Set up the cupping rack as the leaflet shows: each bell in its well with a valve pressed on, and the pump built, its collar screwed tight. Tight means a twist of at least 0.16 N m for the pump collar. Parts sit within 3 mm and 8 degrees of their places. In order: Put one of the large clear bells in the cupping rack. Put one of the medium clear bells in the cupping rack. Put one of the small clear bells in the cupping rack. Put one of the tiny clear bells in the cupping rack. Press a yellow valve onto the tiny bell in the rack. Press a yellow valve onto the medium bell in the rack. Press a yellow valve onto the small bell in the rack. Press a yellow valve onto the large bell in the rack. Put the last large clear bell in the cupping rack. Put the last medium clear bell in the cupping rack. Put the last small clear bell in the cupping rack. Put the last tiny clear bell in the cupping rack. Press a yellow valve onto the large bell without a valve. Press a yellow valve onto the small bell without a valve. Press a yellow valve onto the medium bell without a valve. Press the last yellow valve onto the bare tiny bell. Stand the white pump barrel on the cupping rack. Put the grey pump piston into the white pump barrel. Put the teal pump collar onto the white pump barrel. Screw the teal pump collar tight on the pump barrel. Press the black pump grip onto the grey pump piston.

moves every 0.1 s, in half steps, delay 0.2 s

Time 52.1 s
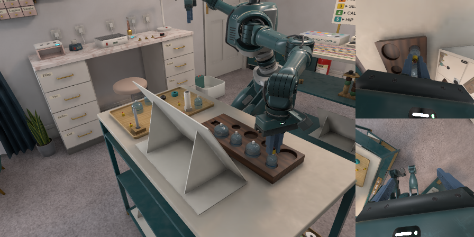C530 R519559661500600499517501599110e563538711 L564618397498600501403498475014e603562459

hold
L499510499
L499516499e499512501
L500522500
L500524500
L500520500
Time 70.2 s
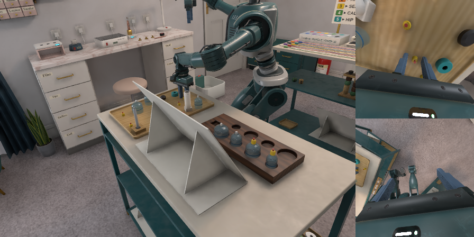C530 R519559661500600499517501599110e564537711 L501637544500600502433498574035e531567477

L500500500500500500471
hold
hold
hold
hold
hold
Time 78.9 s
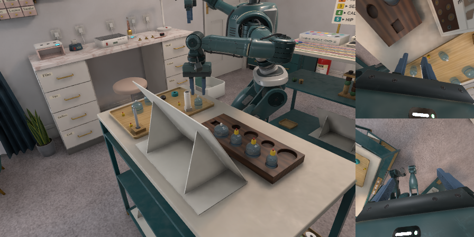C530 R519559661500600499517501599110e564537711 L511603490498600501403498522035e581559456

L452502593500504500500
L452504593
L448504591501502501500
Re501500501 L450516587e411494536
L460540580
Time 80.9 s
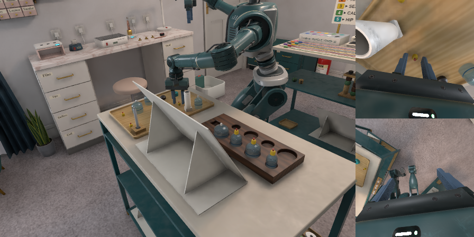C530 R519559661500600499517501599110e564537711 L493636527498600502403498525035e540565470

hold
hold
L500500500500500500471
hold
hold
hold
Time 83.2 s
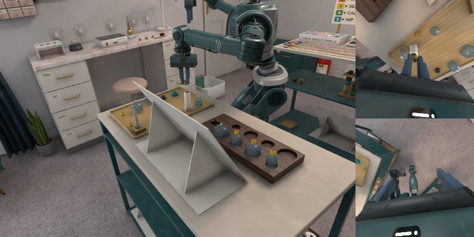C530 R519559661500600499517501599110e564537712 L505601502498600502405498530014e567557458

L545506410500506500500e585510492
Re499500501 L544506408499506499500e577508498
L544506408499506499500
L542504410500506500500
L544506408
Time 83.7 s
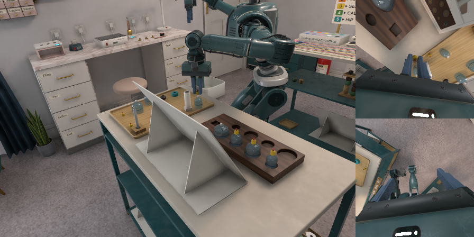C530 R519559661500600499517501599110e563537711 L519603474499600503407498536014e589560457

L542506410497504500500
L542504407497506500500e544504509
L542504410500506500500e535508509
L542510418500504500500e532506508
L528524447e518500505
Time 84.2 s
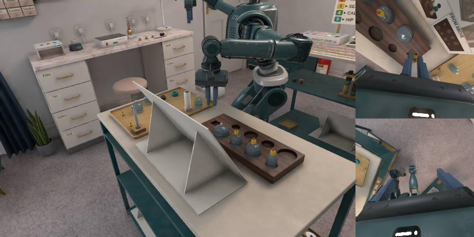C530 R519559661500600499517501599110e563537711 L529604451498600503408497540014e602561459

L511534476e511502503
L502524493
L500510497
hold
hold
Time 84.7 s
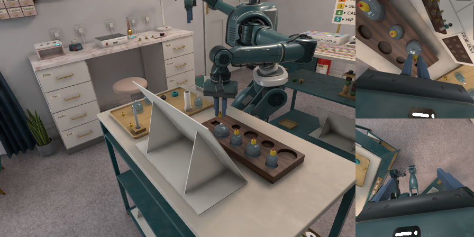C530 R519559661500600499517501599110e563538711 L533609444498600502409498540014e605561460

L501506501
L504514502
L504524502
L501528501
L500528500
L501524499
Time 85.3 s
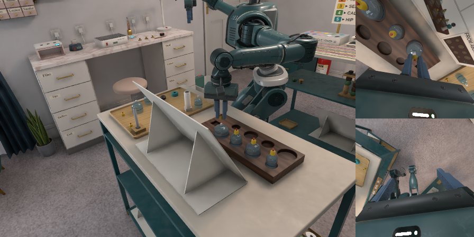C530 R519559661500600499517501599110e563538711 L534613444499600502409498540014e606561460

hold
hold
L500502500
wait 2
L500508500
L500516500
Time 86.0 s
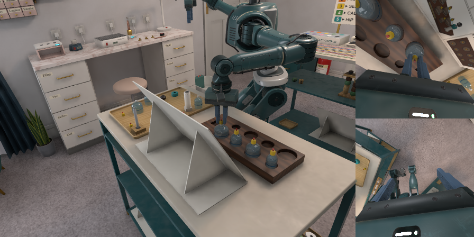C530 R519559661500600499517501599110e563538711 L534617444498600502409498540014e606561460

L501520499e497508500
L501522499
L501518499
hold
L501508499
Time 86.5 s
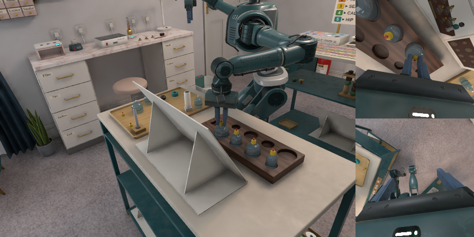C530 R519559661500600499517501599110e563537711 L534619444498600502409497541014e606562460

L501502499
L501500499
hold
hold
L500500500500500500540
L500502500500500500540
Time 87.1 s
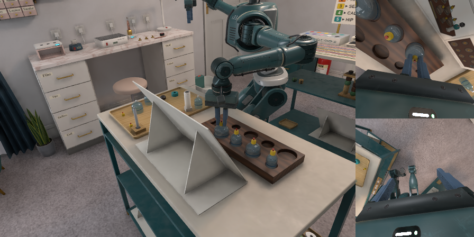C530 R519559661500600499517501599110e563537711 L534619444498600502409498540014e606562460

L500502500500500500540
L500502500500500500540
L500500500500500500540
hold
hold
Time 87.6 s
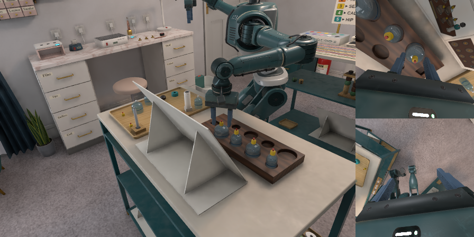C530 R519559661500600499517501599110e563537711 L534619443498600502409498540056e606562460

hold
hold
hold
L500498500
L499496501
L496480501
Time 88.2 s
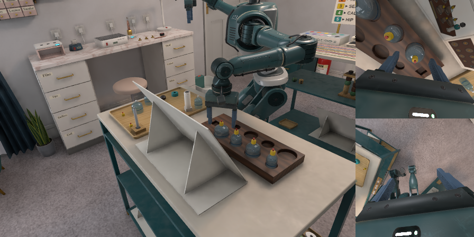C530 R519559661500600499517501599110e563537711 L534619443498600502409498540078e606562460

L491454502
L475442517500502500500
L453448540500506500500e457498488
L431466558500508500500e438502486
L418486564500510500500e426500487
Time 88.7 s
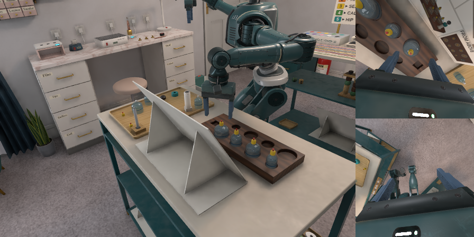C530 R519559661500600499517501599110e563538711 L528608448498600502409497542078e602561459

L417502566500510500500
L417508566500512500500
L419510566500512500500
L421510567500514500500
L422510569500514500500
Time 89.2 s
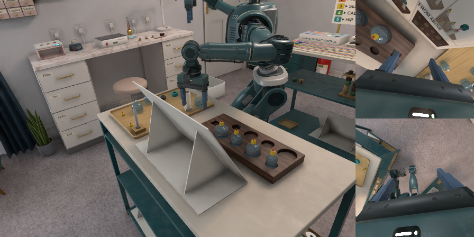C530 R519559661500600499517501599110e563537711 L506608466499600502414498551078e580559456

L422512566500514500500
L418512564501514501500
L415514564501514501500
L415512564500514500500
L415512562500514500500
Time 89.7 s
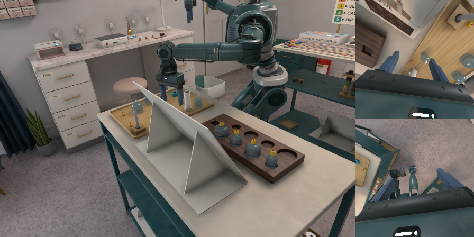C530 R519559661500600499517501599110e563537711 L482611486500600503423498564078e555558462

Re499500499 L417510560500514503500e417496549
L420508560500514503500
L422506563500512500500
L421508567500512500500
L419508569500512503500
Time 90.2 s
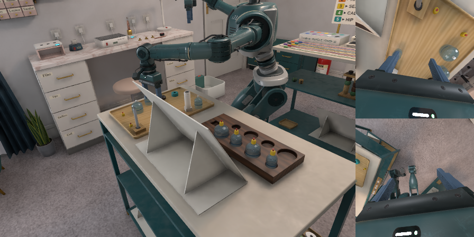C530 R519559661500600499517501599110e563537711 L462614501500600503431498572078e531558476

L418506567500510503500
L430512556499508501500
L452524539
L474526519
L488514505
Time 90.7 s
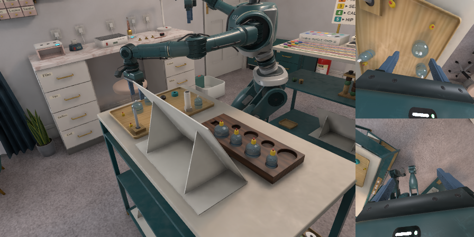C530 R519559661500600499517501599110e563537711 L443617517500600502437498577078e514560499

L497502500501502501500
hold
L501500499500500500500
hold
L500502500
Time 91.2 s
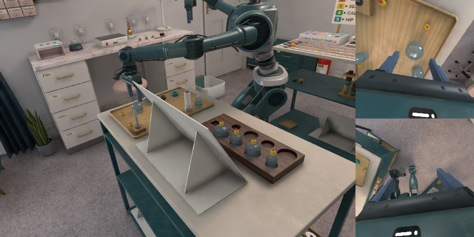C530 R519559661500600499517501599110e563537711 L441619518500600503437498578078e513561500

L501518499
L501536499
L500544497
L497542500
L496538501
L496532501
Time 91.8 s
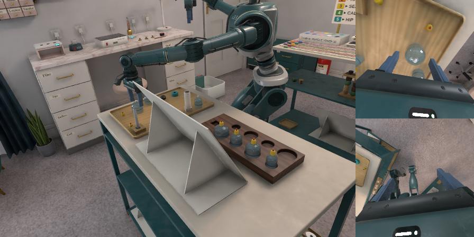C530 R519559661500600499517501599110e563537711 L441628518500600503437498578078e513565501

L499518499
L500506500
hold
hold
L500500500500500500468
hold
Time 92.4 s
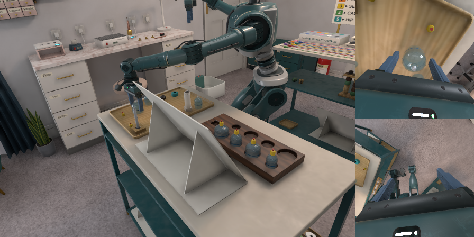C530 R519559661500600499517501599110e563537711 L441632518500600503437498578078e512567503

hold
hold
hold
hold
hold
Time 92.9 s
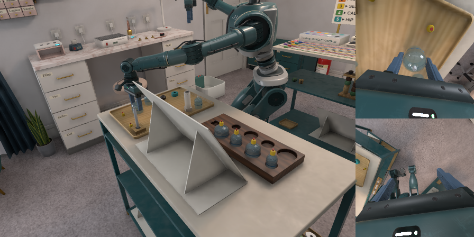C530 R519559661500600499517501599110e563537711 L441632518500600503437498578057e512567503

hold
L506466497
L516434494
L532420479
L550424462500498500500
L565444446500490500500
L576464435501480499500
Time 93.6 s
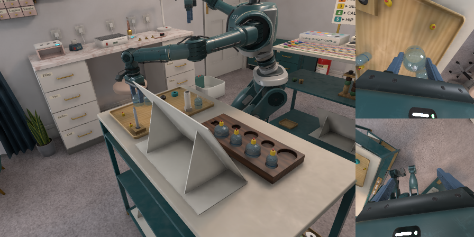C530 R519559661500600499517501599110e563537711 L448617513499600502437498578057e518560491

L585480433501478499500
L589486432501482499500e584490426
L589490432500482497500
L589490432500480497500
L589490432501480499500
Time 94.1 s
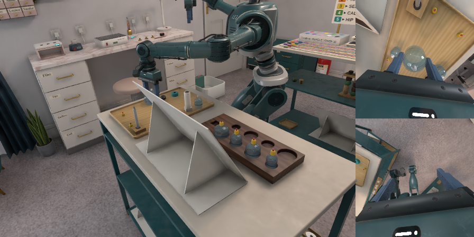C530 R519559661500600499517501599110e563537712 L470610495499600502424497565057e540557469

L588488436501480499500
L588490436499478499500
L586490434499478499500
L586486434501478499500e593508480
L585484436501476499500e591512487
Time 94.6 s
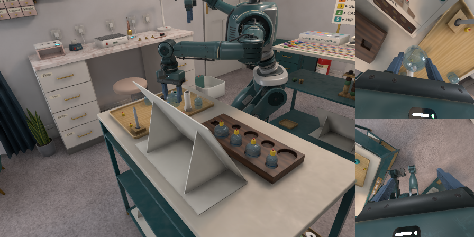C530 R519559661500600499517501599110e563537712 L496607476498600502412498547057e566558458

L582486433500476500500e589512494
L582488430499478499500e584510499
L582490430499478499500e578512505
L584488431500476500500
L586486431500478500500
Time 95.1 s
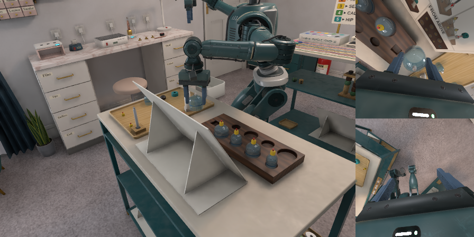C530 R519559661500600499517501599110e563538711 L516604459498600502404498529057e590561457

L589486432500478497500
L589486429499478499500e571484519
Re500500500 L589486426500478500500e567466523
L587486429500480500500e554470521
L585486430499480499500e544488519
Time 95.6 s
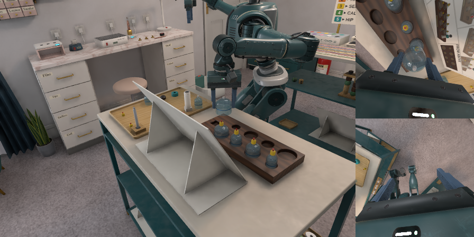C530 R519559661500600499517501599110e563537711 L540600440498600502400497508057e611558461

L585486433499480499500
L588488433500480500500
L591494433500478500500
L589504434499476499500e522500512
L582528436499482499500e517514509
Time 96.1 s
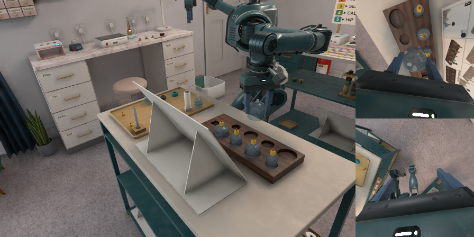C530 R519559661500600499517501599110e563537711 L564597421497600502401497488057e621555466

L569552442
L550576457
L534590472
L516580485e500534500
Re500502497 L506558495
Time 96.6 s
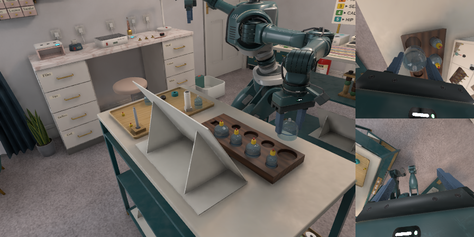C530 R519559661500600499517501599110e564537712 L581612407498600501402498480057e623560467

L500528500
L500508500
hold
hold
L499504501
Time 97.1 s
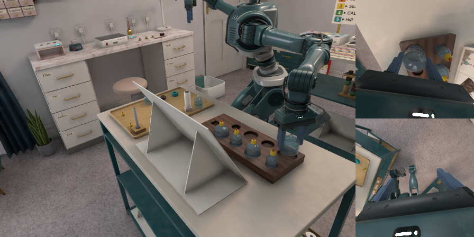C530 R519559661500600499517501599110e564537711 L581620407498600501402498480057e623563468

L500512503
L498518504
L498522504
L500522503
L500520503e500518503
L500518503e501518504
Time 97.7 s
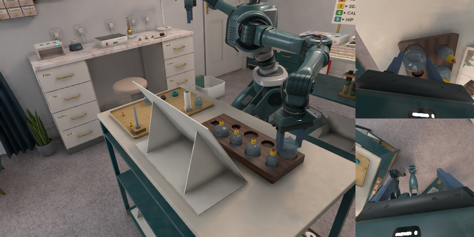C530 R519559661500600499517501599110e564537711 L581625407498600501402498480057e623565468

L501518501e499506499
L499512501
hold
L499502501
hold
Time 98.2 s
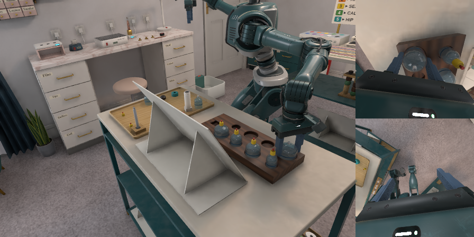C530 R519559661500600499517501599110e564537711 L581629408498600500402498480057e623567468

L499502501500500500515
L499502501500500500513
hold
hold
hold
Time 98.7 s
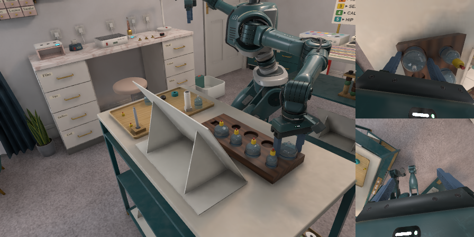C530 R519559661500600499517501599110e564537711 L581629408498600501402498480070e623567468

L500498500
L500490500
L498464504
L494436508
L481416520e507472502
L464414538e507474502
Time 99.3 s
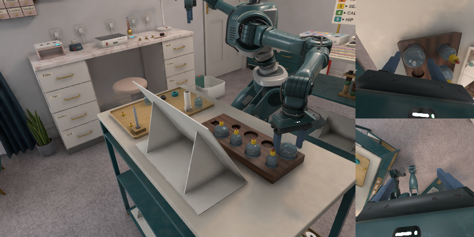C530 R519559661500600499517501599110e564537711 L581621409498600500402498480070e624563468

L450434554e506480503
L441458565500504500500e503486500
L432478571501506501500e494496497
L428494572503504500500e486502491
L423502573503504500500e481502488
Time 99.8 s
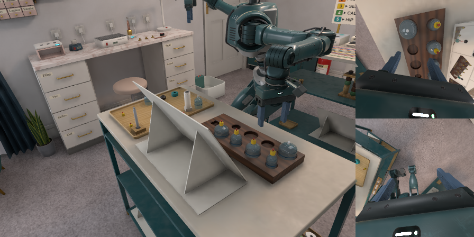C530 R519559661500600499517501599110e564537711 L567606424498600500402498482070e625559469

L423506573500506500500e477506486
L423502576500506500500
L426500579501506501500
L424502580501506501500
L423504576e443502476
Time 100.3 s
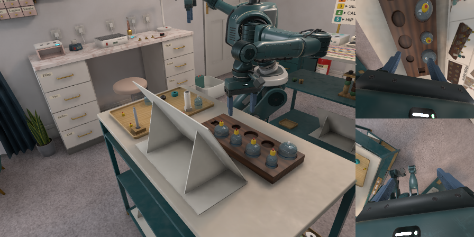C530 R519559661500600499517501599110e564537711 L546606444498600500401498487070e618559465

L423504579500506500500e436502475
L423502582500506500500e430502477
L420502582501506501500
L417504579501506501500
L422504575501506501500
